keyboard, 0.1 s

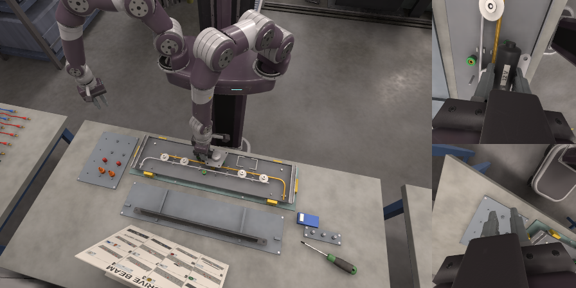R -532 853 708, 1 100 0, 88 -1 48, 24. L -67 921 488, 1 100 0, 24 -1 97, 33. Base. Camera 1015, -2 87 50, 100 2 0

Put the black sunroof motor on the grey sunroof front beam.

L> a4 s9 x10
